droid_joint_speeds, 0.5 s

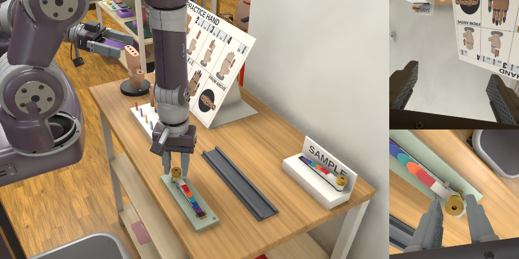R joints 2 25 36 118 -43 0 -11, 326 -196 54, 2 0 -100, -79 61 -1, 34. L joints 50 14 53 124 -89 -79 -9, 342 184 227, 74 -64 -18, 65 76 -3, 94. Torso joints 695. Base. Camera 44 -811 668, 38 71 -59, 88 -47 0

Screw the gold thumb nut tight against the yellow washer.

[0.00, 0.00, 0.00, 0.00, -0.02, 0.00, 0.17, 0.85, 0.00, 0.00, 0.00, 0.00, 0.00, 0.00, 0.00, 0.00, 0.000, 0.000, 0.000, 0.000]
